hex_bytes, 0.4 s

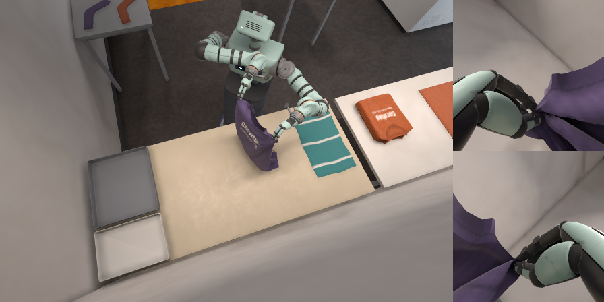R 93 904 611, -35 71 -61, -35 -71 -61, 0, tips 16 38 103, 19 49 106, 5 41 103. L 246 903 398, -50 71 -50, 50 71 50, 0, tips 14 -36 103, 18 -49 106, 2 -47 105. Base. Camera 1430, 2 94 34, 100 -3 0

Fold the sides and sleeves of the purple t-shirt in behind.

84A7C27C4800800800FFF8008008008008008008008008007CC84B7B7800800800FFF8008008008008008008008008008587A0800
